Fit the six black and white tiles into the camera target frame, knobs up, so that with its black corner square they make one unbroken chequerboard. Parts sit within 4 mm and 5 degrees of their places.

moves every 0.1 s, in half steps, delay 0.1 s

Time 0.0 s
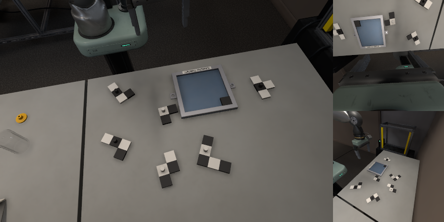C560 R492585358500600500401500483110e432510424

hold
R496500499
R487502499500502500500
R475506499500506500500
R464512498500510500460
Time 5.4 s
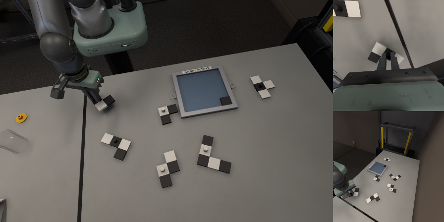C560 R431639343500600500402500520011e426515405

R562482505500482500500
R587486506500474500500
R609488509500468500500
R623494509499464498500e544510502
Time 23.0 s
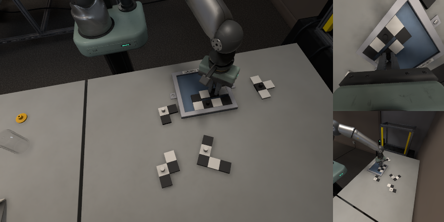C560 R531646350500600500414500551012e477542406

R499500498
R500498494
R501498489500502500500
R503500489
R502500491
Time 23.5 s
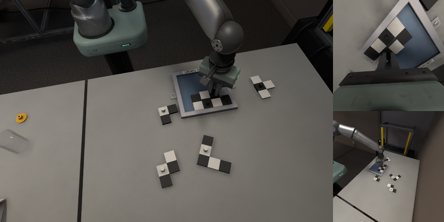C560 R531646348500600500415500552011e477543405

R500498494
R501500496500502500500
hold
hold
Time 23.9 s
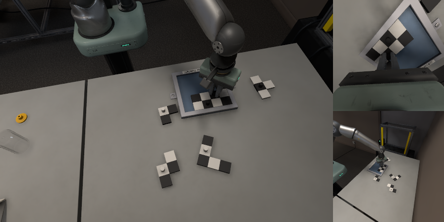C560 R532646347500600501415499553011e477544404

hold
R499500498498500499514
hold
hold
hold
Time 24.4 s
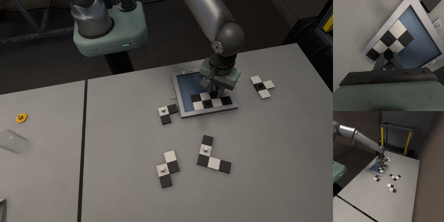C560 R532646347500600500415500553025e477543405

hold
hold
R500480500
R499460498
R492458488500504500500
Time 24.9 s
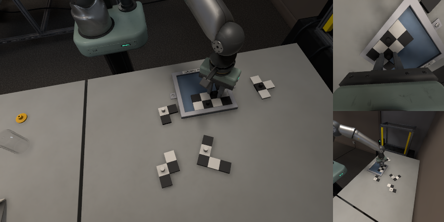C560 R532643347500600500415500553025e476542405

R483468476501508502508
R468478455501512502500
R455484436500516500500
R444492418500522500500
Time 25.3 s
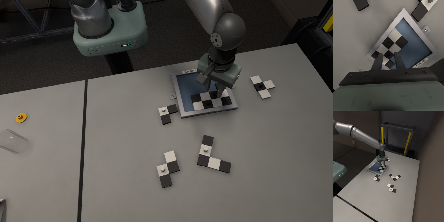C560 R526636339499600500419500559033e473541402

R436496408500526500500
R433500403500526500500
R433502403500526500500
R433500405500526500500
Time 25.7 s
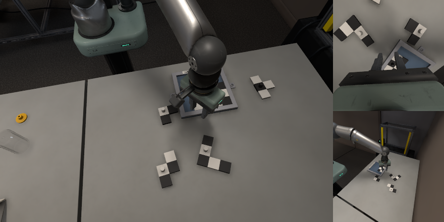C560 R514635322499600500430500571033e469544393

R433502403499526498500
R431504403499526498500
R434506406500526500500
R444508420500522500500
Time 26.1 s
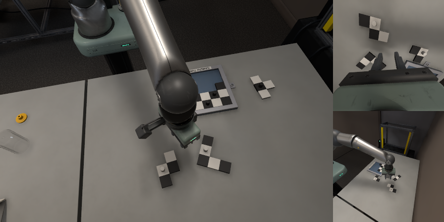C560 R498636300500600500446500584033e464552380

R455512436500516500500
R469514457498512501500
R482516474498508501500
R493508490
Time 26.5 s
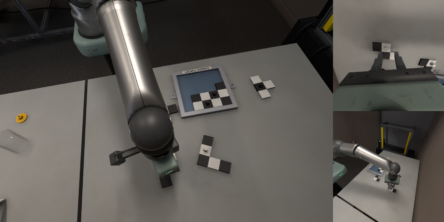C560 R488639285500600500459500591033e459563369

hold
hold
hold
R502522499499500498500
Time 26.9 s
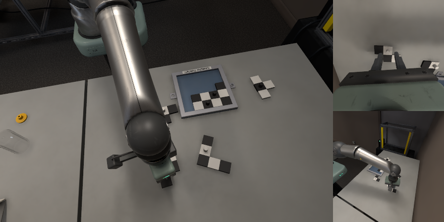C560 R487639284500600500459500591033e458563368

R503542497
R503540497
R502526499
R500512500
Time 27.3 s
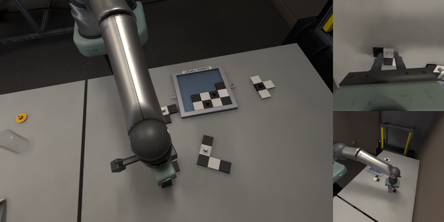C560 R487646284501600500460500591033e459566367

hold
hold
R500500500500500500466
hold
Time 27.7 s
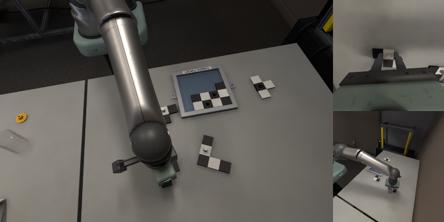C560 R487647284501600500459501591031e459567367

hold
hold
R500492500
R500480500
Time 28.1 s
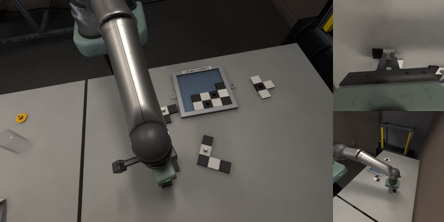C560 R487647284501600500459500591011e459567367

R500470500
R502464499
R500470500
hold
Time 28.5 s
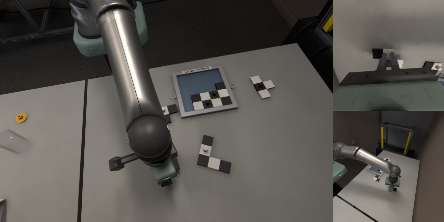C560 R488641284501600500459501591011e458564368

R500498500
hold
hold
R504492507500492500500
R511484518500480500500
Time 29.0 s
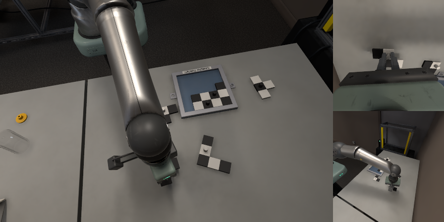C560 R488640284501600500459500591011e458563369

R519482532499466498500
R525486545500452500500e514462534
R533488557500440500500
R539492564500434500500
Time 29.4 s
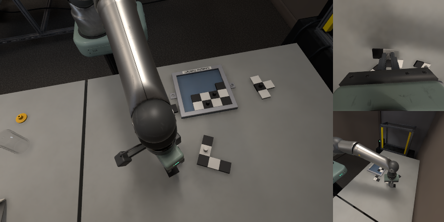C560 R492636292501600500433501574011e461554376

R539496566500430500500
R540498568500428500500
R540498568502428499500
R539498566502430499500
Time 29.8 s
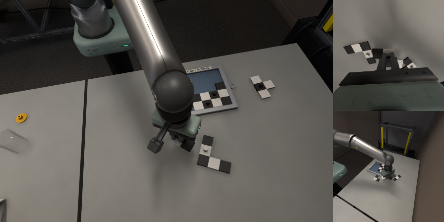C560 R502635307502600500404502528011e461546383

R539500566500430500500
R540500568500428500500
R539500566500428500500
R539500566500430500500
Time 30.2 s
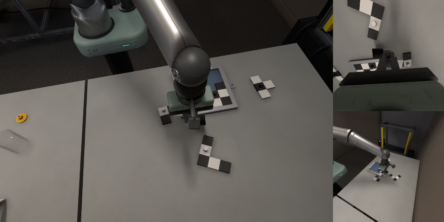C560 R509635320501600501402502480011e461541388

R540498568500430500500
R540500568500430500500
R539500566500430500500
R539500566500430500500
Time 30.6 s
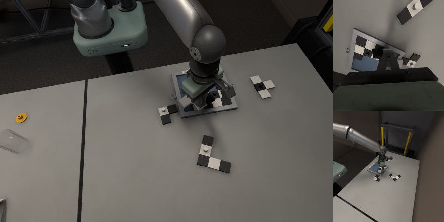C560 R520636337501600501432501427011e462537394

R539498566500430500500
R539500566500428500500
R539502566500428500500
R539502566500432500500
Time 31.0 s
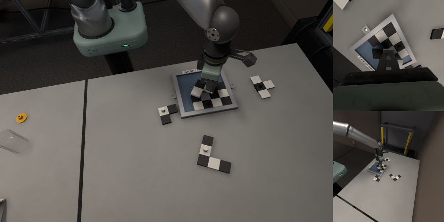C560 R529636351500600501481501402011e463535397

R533504557500442500500
R525506545500454500500
R518512528500468500500
R511518518500482500500
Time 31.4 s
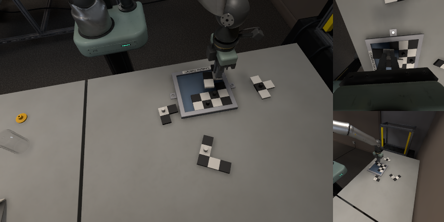C560 R536637363500600501522501403011e465536398

R505524509500492500500
R501526502
R500516500
R500504500499500498500
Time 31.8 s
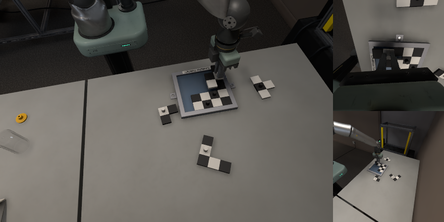C560 R537642364500600501528501404011e466538398

hold
hold
R499504498
R498510499498498501500
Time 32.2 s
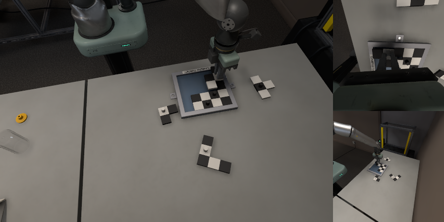C560 R537642364500600500528500404011e466537398

R498512501
R499512502e508502506
R500512500
R500510500
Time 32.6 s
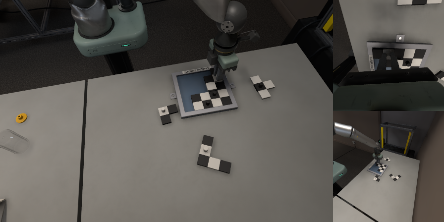C560 R536645364500600499529499404011e467538398

R502506499
R504502499
hold
hold
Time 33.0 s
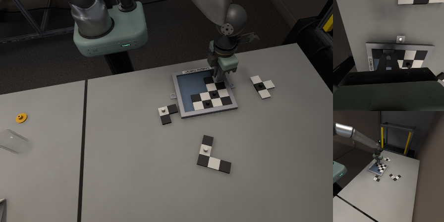C560 R537646364500600500529500404011e468539398

hold
R500500500500500500514
hold
hold
hold
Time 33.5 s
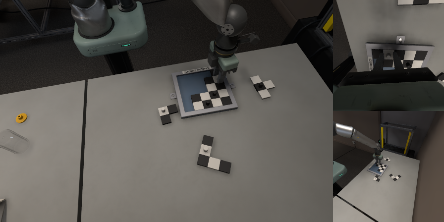C560 R537646364500600500529500404025e468539398

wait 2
R500480500
R504462499500502500500
R519460495499510498500
R545470489499520498508
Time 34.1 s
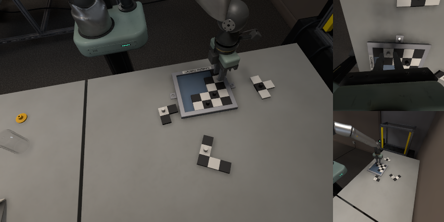C560 R538640364501600499527499404025e467537399

R581480479499538496500
R611492473500554494500
R618504471500556494500
R609510473500550494500
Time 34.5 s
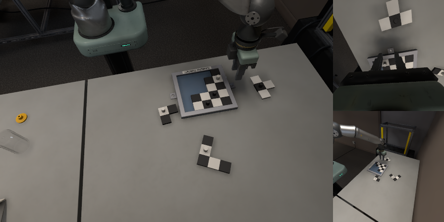C560 R557637359503600499495499400033e481553398

R578516480500536494500
R546520487501522496500
R521512494499512496500
hold
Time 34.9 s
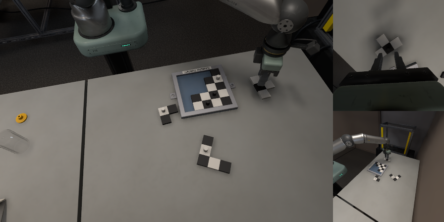C560 R571639355506600498472500404033e488568397

R500500500
hold
hold
hold
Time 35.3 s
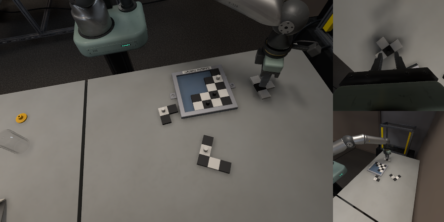C560 R572640355507600498471500404033e489568398

R502518499
R502534499
R502534499
R502522499
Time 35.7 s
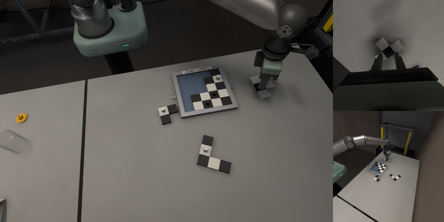C560 R573645355507600498471500404033e489571397

R500512500
hold
R500500500
R500500500500500500466
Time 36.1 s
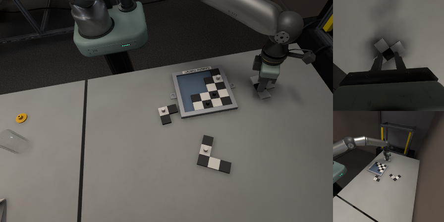C560 R573647355507600498471500404033e490571397

hold
R500500500
hold
R500498500
